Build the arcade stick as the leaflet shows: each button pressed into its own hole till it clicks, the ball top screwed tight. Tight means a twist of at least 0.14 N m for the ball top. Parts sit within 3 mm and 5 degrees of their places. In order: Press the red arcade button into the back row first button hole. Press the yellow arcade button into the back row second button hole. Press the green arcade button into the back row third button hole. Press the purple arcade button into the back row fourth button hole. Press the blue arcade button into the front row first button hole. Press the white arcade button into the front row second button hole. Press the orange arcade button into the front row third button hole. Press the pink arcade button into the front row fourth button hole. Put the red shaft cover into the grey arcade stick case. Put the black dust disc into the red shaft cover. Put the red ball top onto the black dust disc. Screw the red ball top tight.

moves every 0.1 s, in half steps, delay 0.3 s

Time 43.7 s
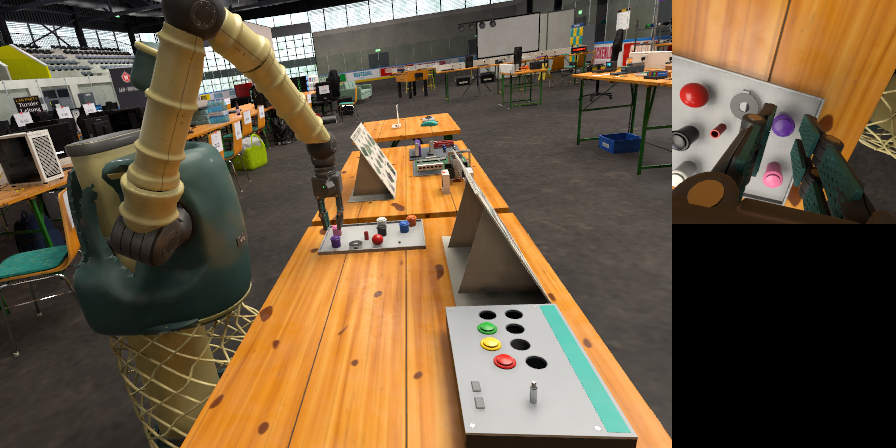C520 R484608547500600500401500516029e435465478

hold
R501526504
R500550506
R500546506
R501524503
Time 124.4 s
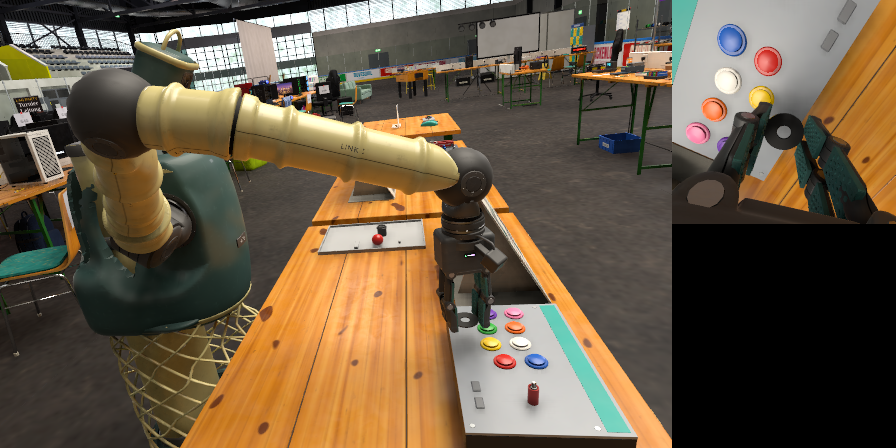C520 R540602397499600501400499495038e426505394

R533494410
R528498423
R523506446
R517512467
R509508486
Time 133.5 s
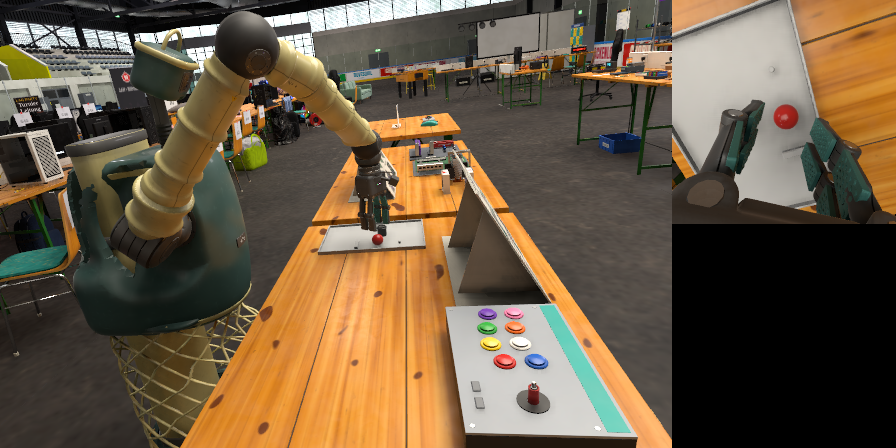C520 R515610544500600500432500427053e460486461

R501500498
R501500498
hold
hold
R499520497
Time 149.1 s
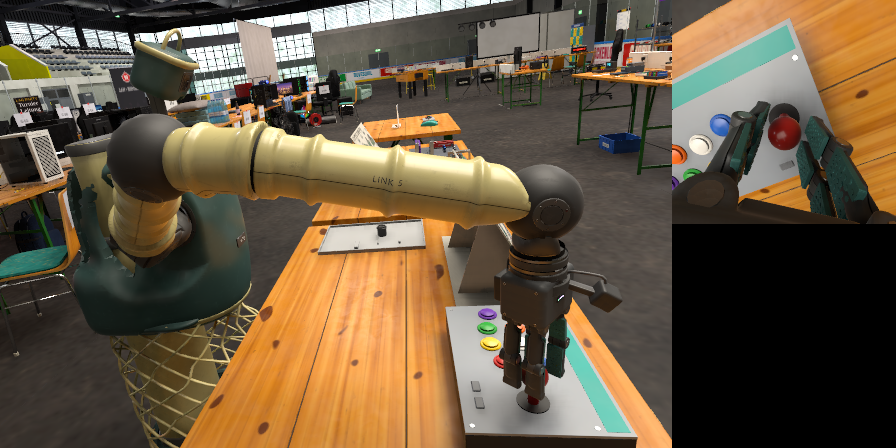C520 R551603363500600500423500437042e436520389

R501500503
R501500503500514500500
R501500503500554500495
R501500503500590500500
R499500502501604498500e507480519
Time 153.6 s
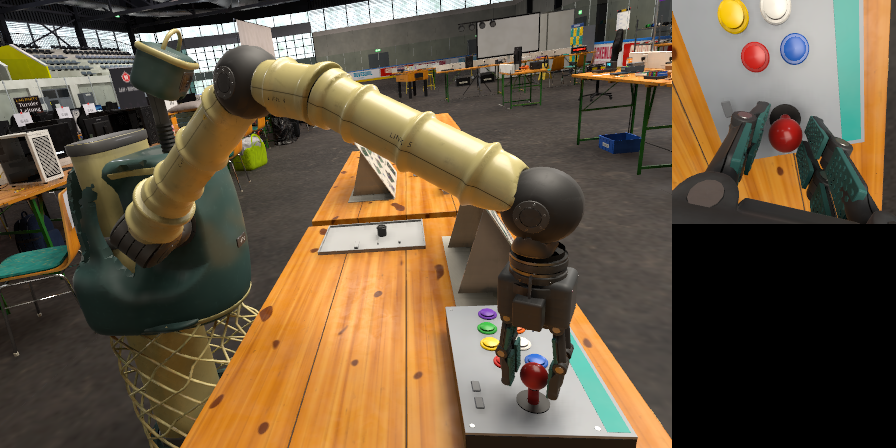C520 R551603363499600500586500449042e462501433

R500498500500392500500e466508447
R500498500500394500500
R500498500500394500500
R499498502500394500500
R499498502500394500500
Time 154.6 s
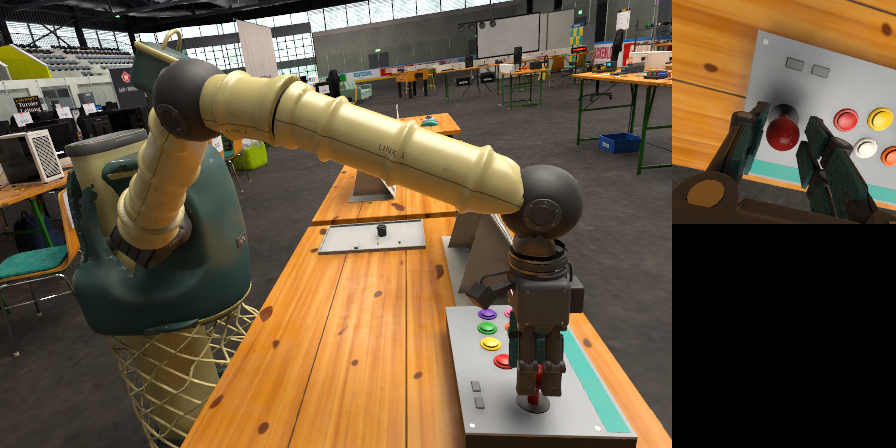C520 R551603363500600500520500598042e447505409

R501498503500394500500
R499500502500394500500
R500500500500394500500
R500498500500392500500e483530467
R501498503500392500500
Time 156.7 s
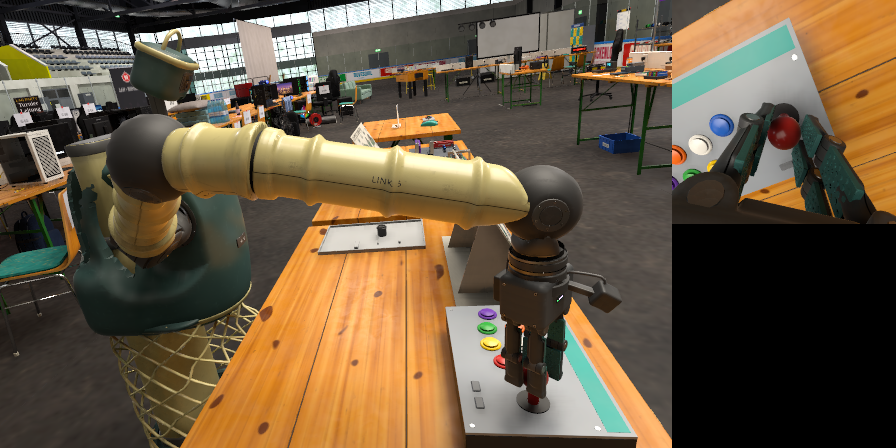C520 R551603363500600500422500437032e436521389

R499498502500608500500
R499498502500608500500
R499498502500608500500e512476527
R499500502500608500500
R499500502500608500500
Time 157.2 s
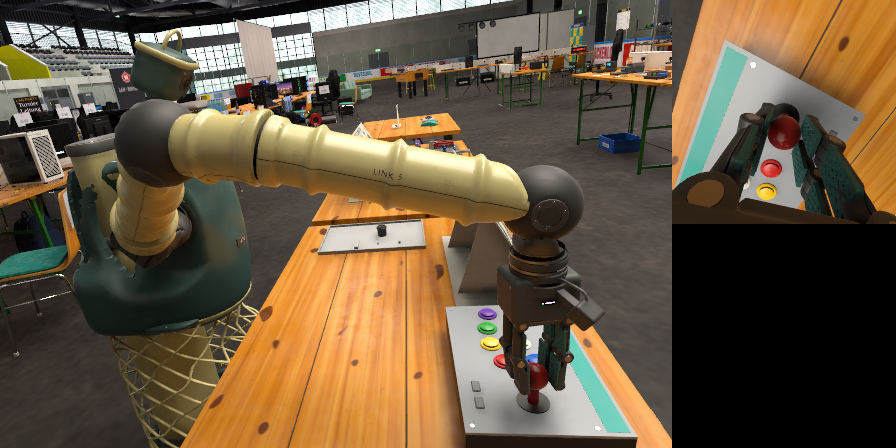C520 R551603363500600500400500508032e438516394

R499500502499608502500
R499500504499606502500e521480534
R499500504499608502500
R497500503502608501500
R497500503502606501500
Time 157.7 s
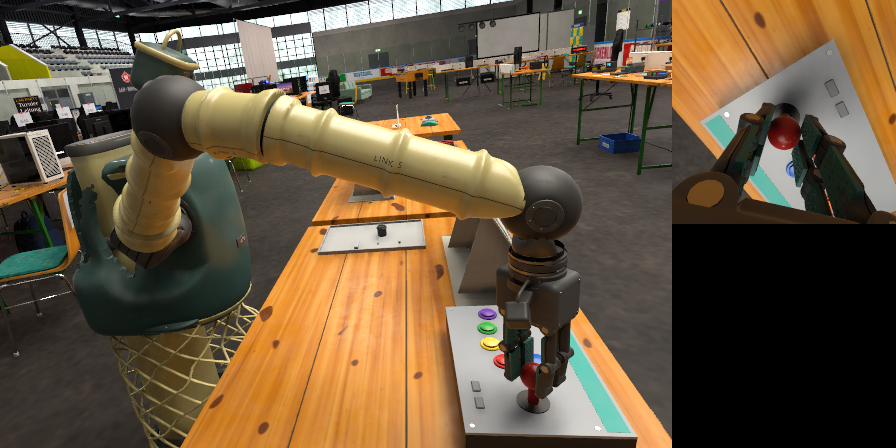C520 R552603363501600500454500589032e443509402

R497500503502608501500
R497500503502608501500
R498500506502608501500
R498502506502608501500e527492540
R498502506502608501500
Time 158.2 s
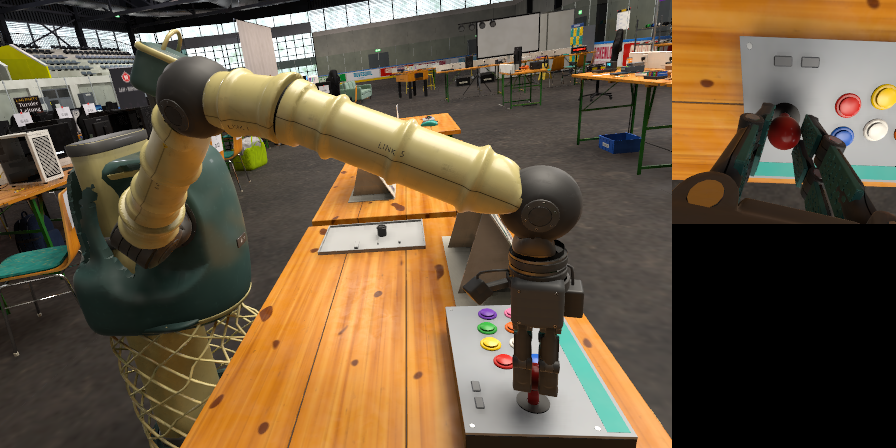C520 R552603363501600499541500591032e449503413

R496502505502606501500
R496502505502608501500
R498502506502608501500
R498502506501606503500
R498502506501608503500
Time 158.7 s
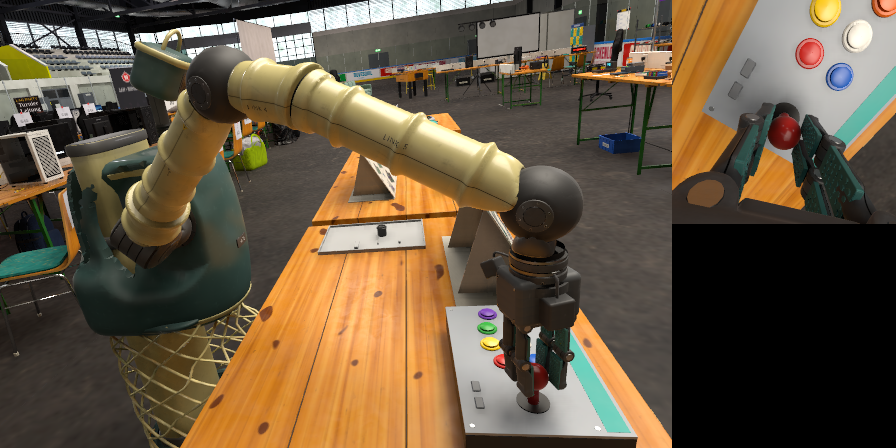C520 R552603363501600499600499504032e456501425

R499502504499608502500
R499502504499608502500e532510544
R499502504499594502500
R499502504500554500500
hold
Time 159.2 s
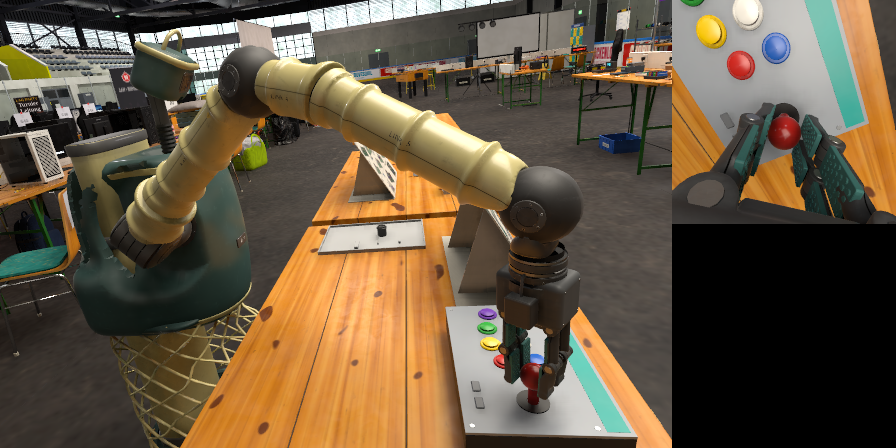C520 R551602363501600500557500418032e466502437

hold
R499498502500500500500
hold
hold
hold
hold
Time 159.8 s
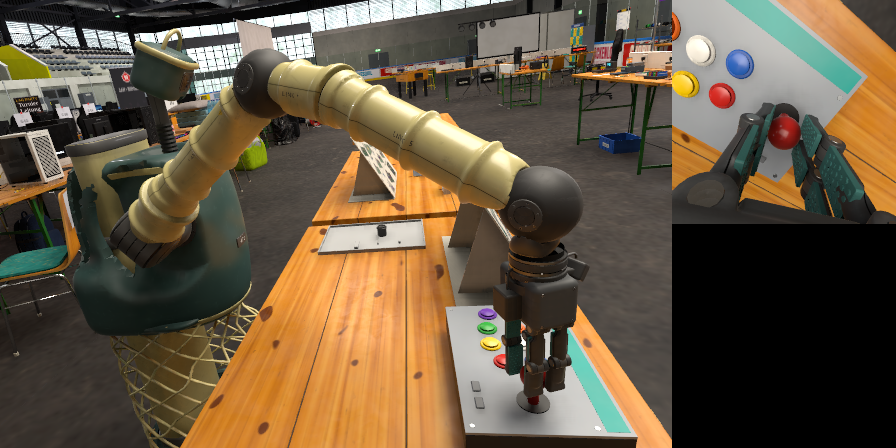C520 R551602363501600500515500401031e469503442

R499498502500500500515
R499498502500500500511
hold
R500500500
R500502500500474500500
R499502502499432502500
R499500502499404502500
R499498502500392500500
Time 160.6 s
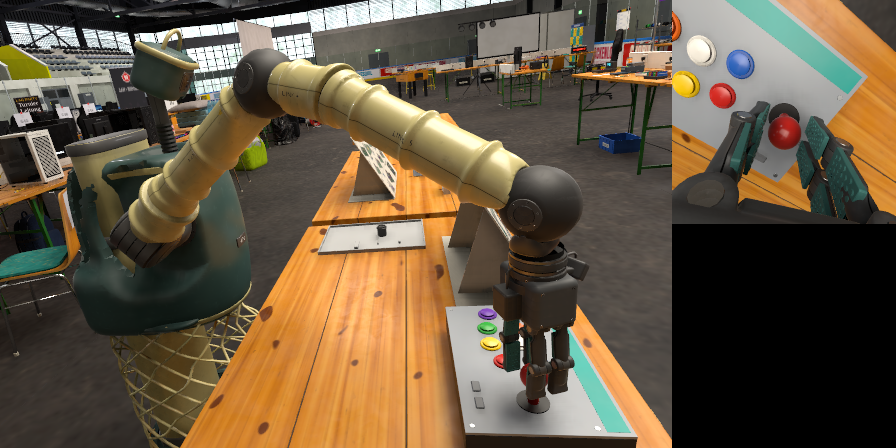C520 R551602363501600500515500401043e469503442

R499498502501392498500
R499498502500394500500
R499498502500394500500
R499500502500394500500
R500500500500394500500e466506447
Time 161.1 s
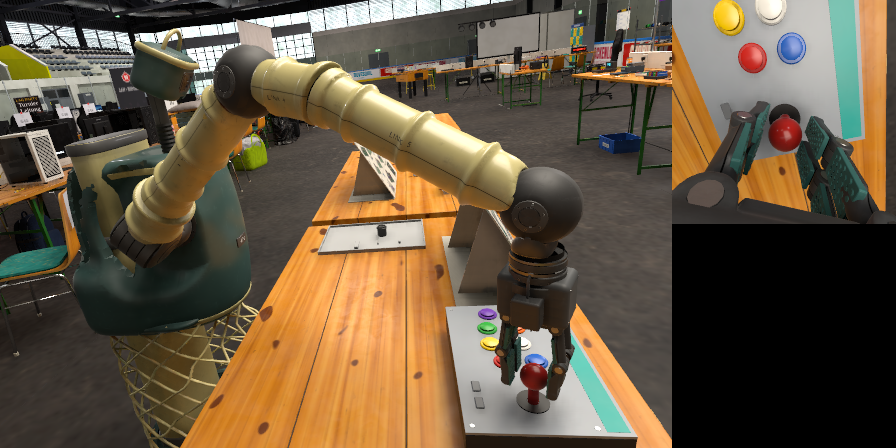C520 R551603363500600500584500445043e462501433

R500498500500392500500
R500498500500392500500
R499498502500394500500
R499498502500394500500
R499498502500394500500
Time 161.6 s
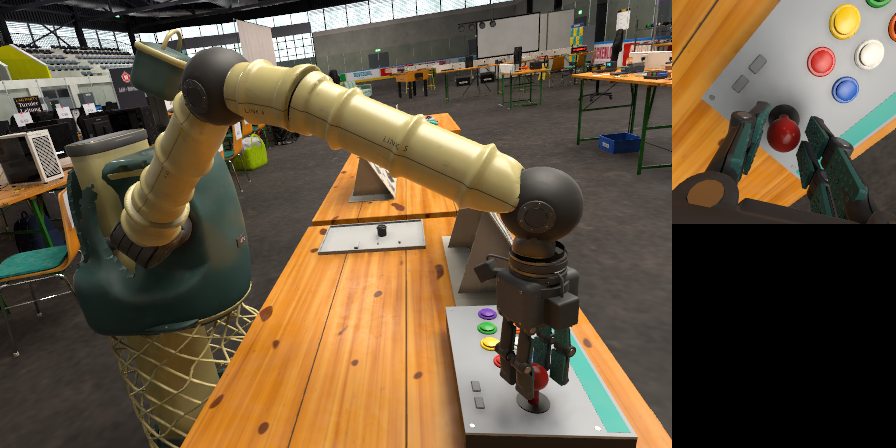C520 R551603363500600500591500542043e454502420

R500498500500392500500
R500498500500394500500e475522454
R499498502500394500500
R499500502500394500500
R501500503500394500500
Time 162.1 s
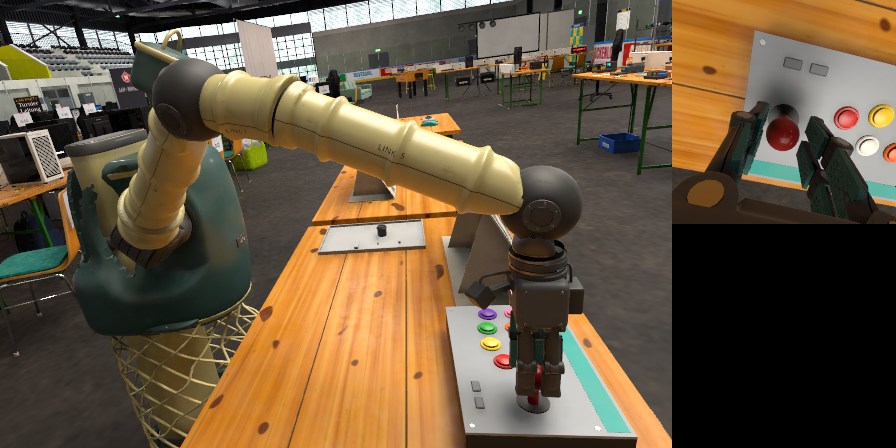C520 R551603363500600500513500599043e446505409

R499498502500394500500
R500498500500392500500
R500498500500392500500e483528467
R499498502500392500500
R499498502500394500500
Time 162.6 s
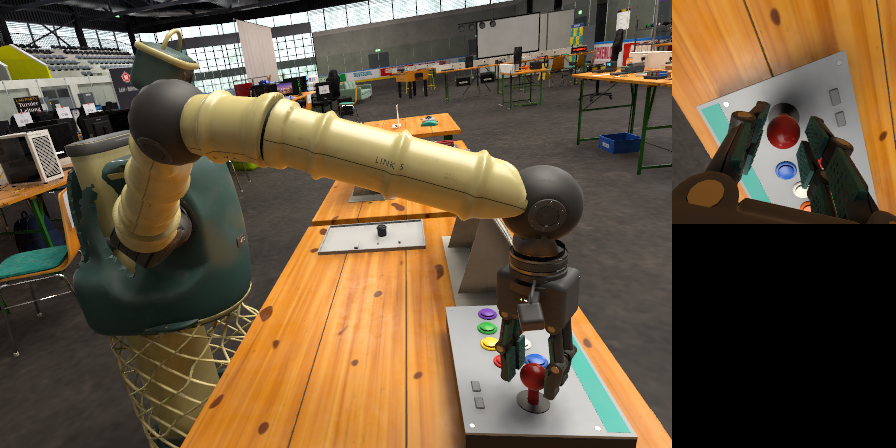C520 R551603363500600500424500565043e441511399

R499500502500394500500
R499500502500392500500e488528473
R500498500500416500500
R500498500500460500500
hold
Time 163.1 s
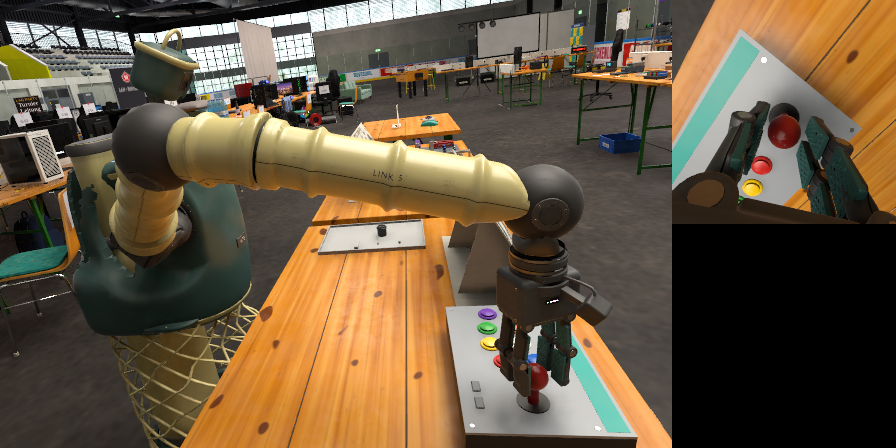C520 R551603363500600500405500470043e437518391

hold
hold
R499500502500502500484
hold
R499498502
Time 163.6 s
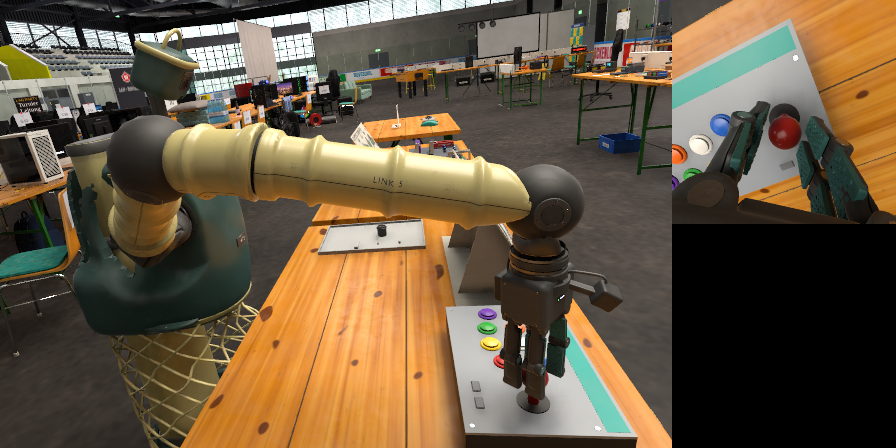C520 R551603363500600500423500437043e436521389

hold
R499498502500524500500
R499498502500566500500
R499498502500596500500
R499498502500606500500e508478521
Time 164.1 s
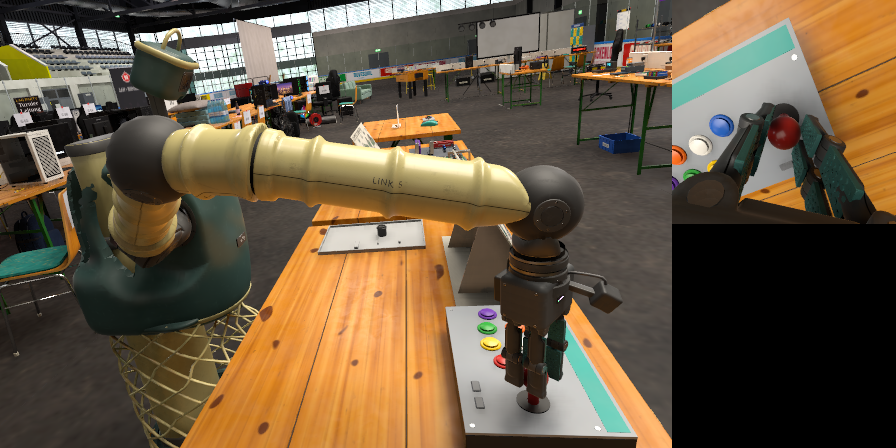C520 R551603363500600500422500437032e436521389

R499498502500608500500
R499498502500608500500
R499498502500606500500
R499498502500606500500e514476528
R499498502499608502500
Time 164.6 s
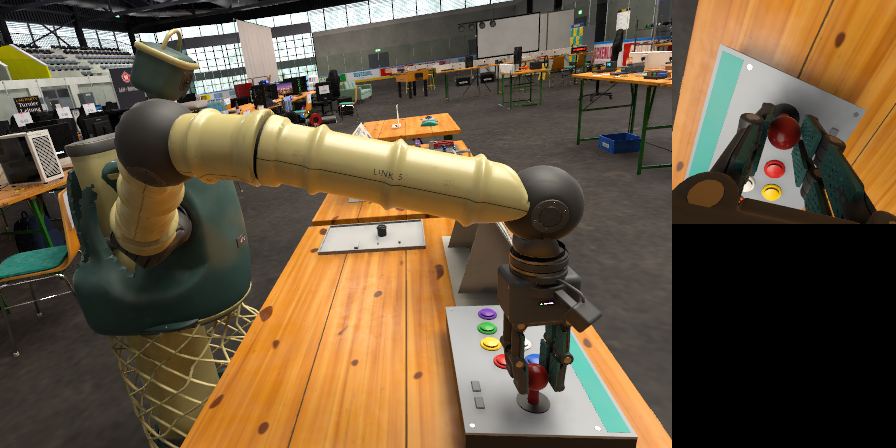C520 R551603363500600501401500514032e438516394

R499500502499608502500
R499500504499608502500
R497500503499606502500e518480535
R497500503499606502500
R497500503502606501500
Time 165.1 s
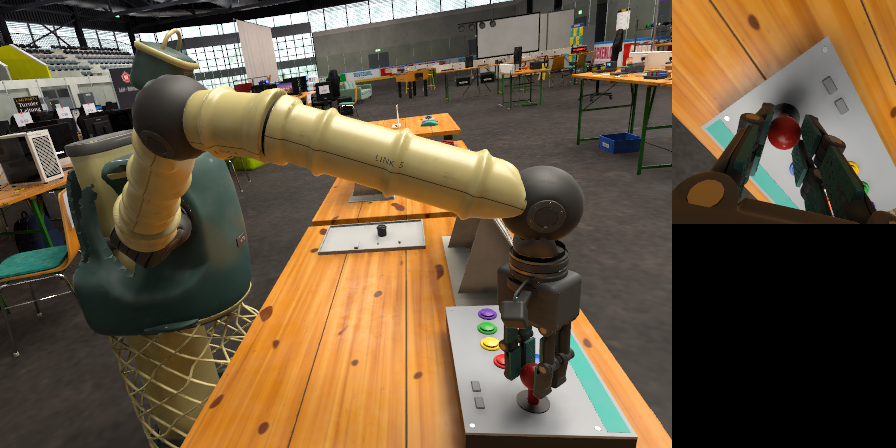C520 R552603363501600500460500591032e443509402

R497500503502608501500
R497500503501608503500
R499500504501606503500
R499500504499608502500e528490544
R499500504499608502500
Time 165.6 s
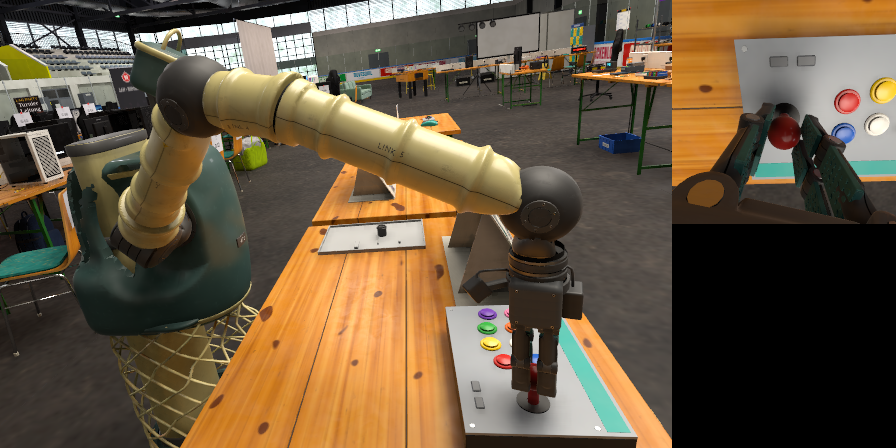C520 R552603363501600500555499583032e449503413

R497502503499606502500
R497502503499606502500
R499502504499606502500
R499502504501608503500
R499502504501608503500
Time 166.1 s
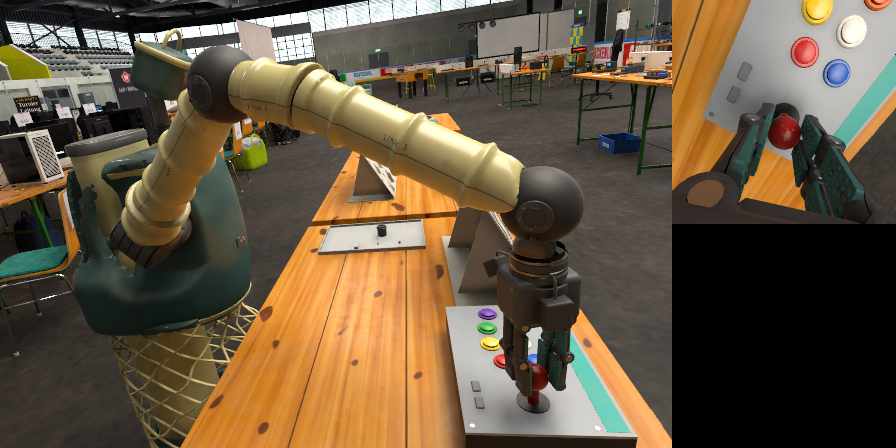C520 R552603363501600500600499498032e457501425

R499502504499608502500
R499502504499608502500
R499502504501584503500
R499502504499540502500
hold
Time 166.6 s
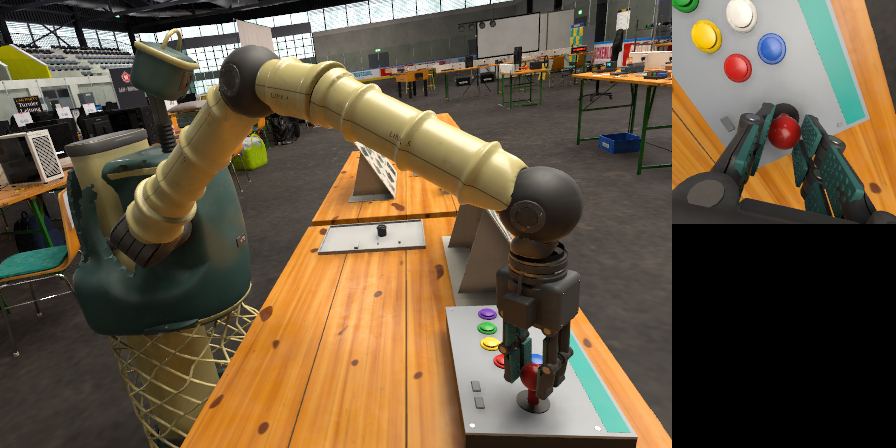C520 R552603363501600500560500420032e466502438

hold
R499502504502498501515
R499502504502498501511
hold
hold
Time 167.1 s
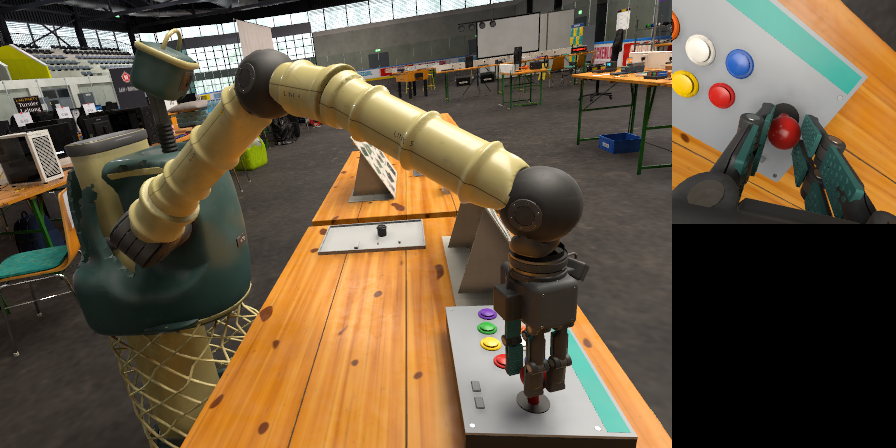C520 R552603363500600499516499401032e470503443

R500500500500492500500
R498498499500456500500e483492476
R499498502500416500500
R500498500500396500500
R500498500500392500500
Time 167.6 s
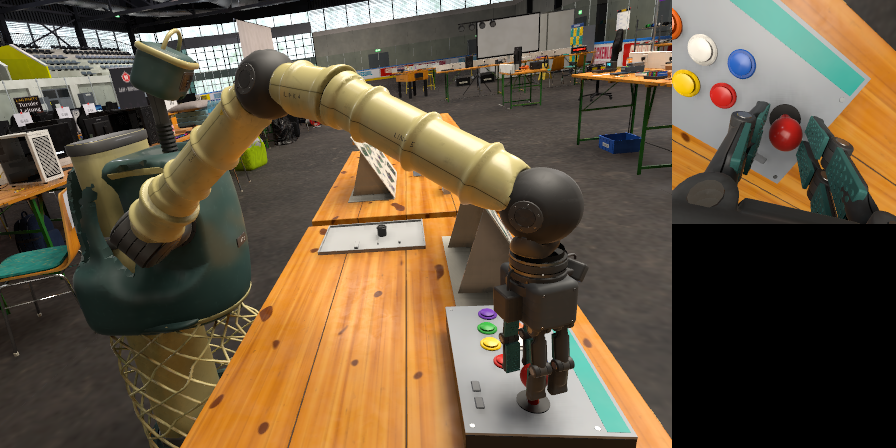C520 R552603364500600500519500402043e469503442

R499498502500392500500
R499496502501392498500
R499498502500392500500
R500500500500392500500e466506447
R502498501500392500500
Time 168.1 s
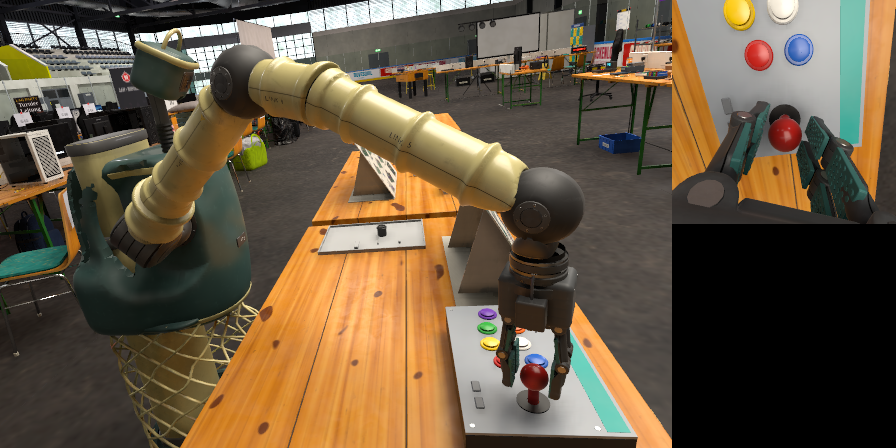C520 R551603363500600500589500454043e461501431

R500496500500394500500
R499498502500394500500
R499498502500394500500
R499500502500392500500
R499500502500394500500e471520451
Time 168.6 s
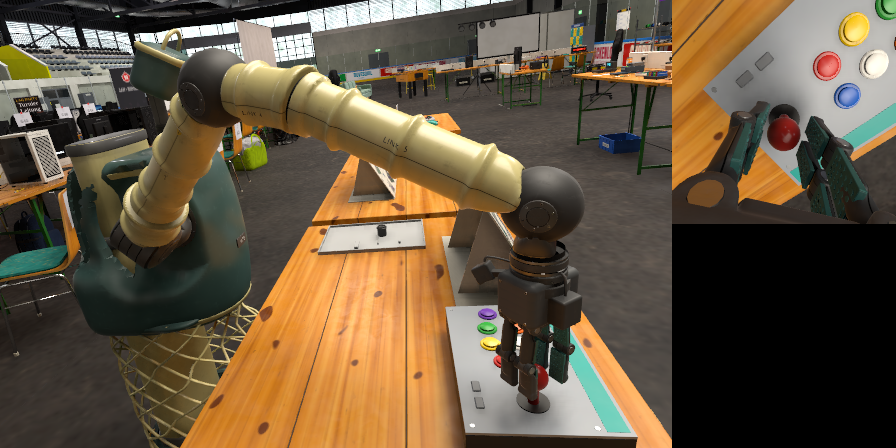C520 R551603363500600500586500551043e453502419

R499498502500394500500
R500498500500394500500
R499498502500392500500
R501500503500392500500
R500498500500394500500
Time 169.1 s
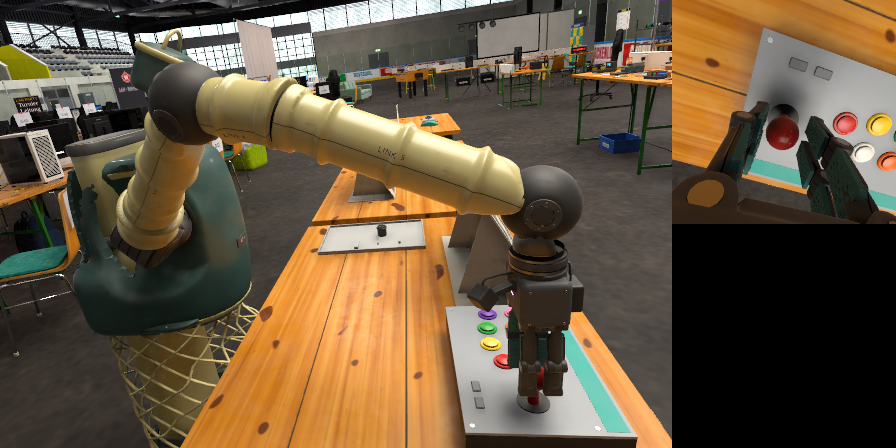C520 R551603363500600500504500600043e445506407

R500498500500394500500
R499498502500394500500e482528465
R499498502500394500500
R499500502500392500500
R499500502500392500500
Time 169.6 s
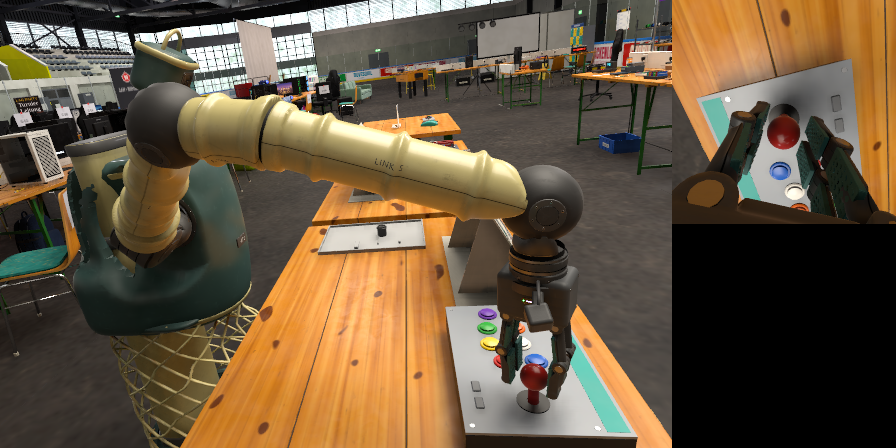C520 R551603363500600500423500564043e440512398

R499498502500394500500
R500498500500400500500
R500498500500438500500e494518486
R499500502500478500500
hold
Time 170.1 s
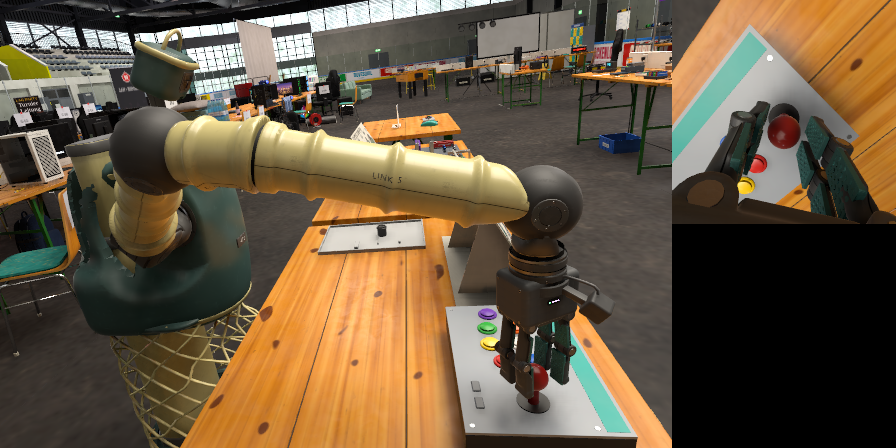C520 R551603363500600500408500461043e437519390

hold
R501498503500500500484
hold
hold
hold
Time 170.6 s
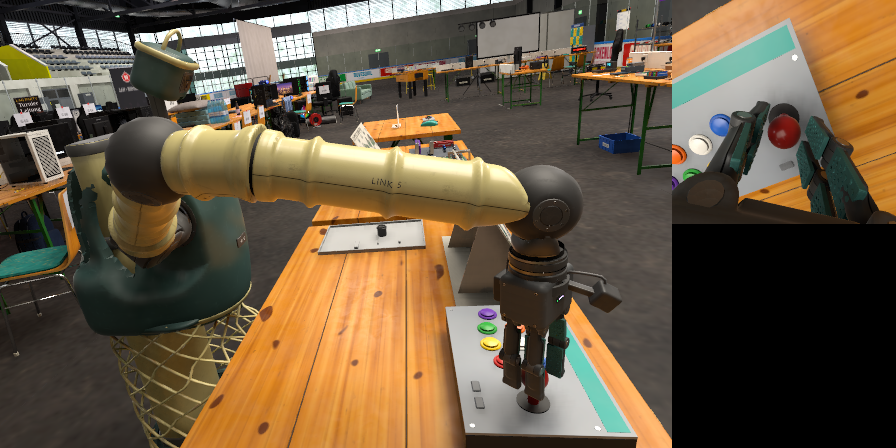C520 R551603363500600500423500437043e436521389

R499498502500508500500
R499498502500546500500
R499498502500586500500
R499498502500604500500e509478519
R499498502500606500500
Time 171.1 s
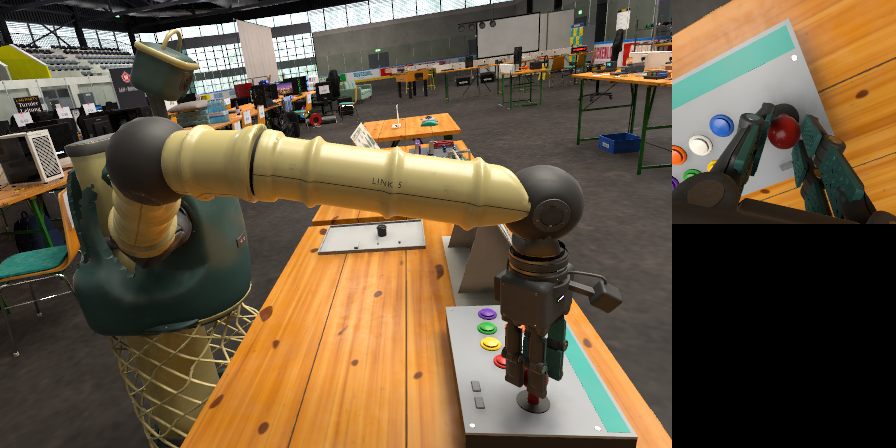C520 R551603363500600500421500438032e436521389

R499498502500606500500
R499498502500608500500
R499500502500608500500e514476528
R499500502500608500500
R499500504499608502500
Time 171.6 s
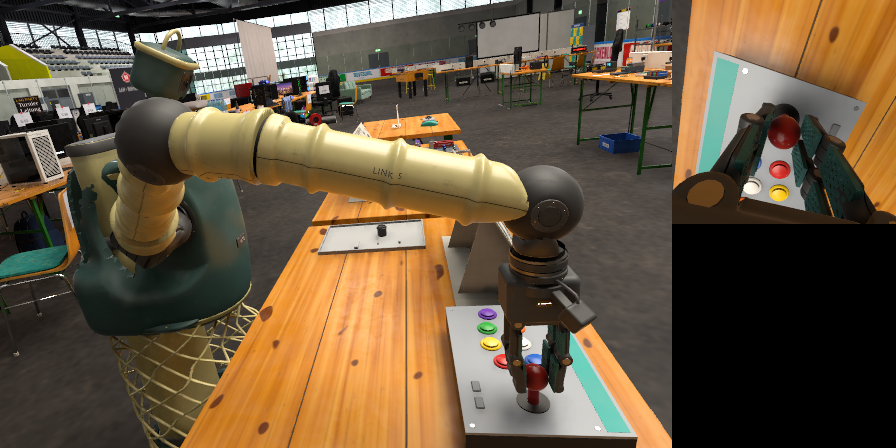C520 R551603363500600500401500514032e439515394

R499500504499606502500
R499500504499608502500e519480533
R499500504500608500500
R497500503502608501500
R497500503502608501500
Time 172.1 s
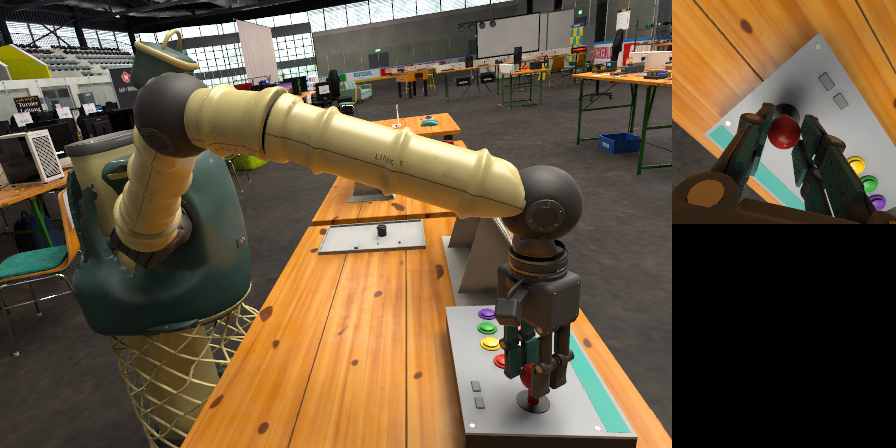C520 R552603363501600500468500595032e443508403

R499500504501606503500
R499500504501606503500
R499500504499608502500
R499500504499608502500
R499502504499606502500e529494543
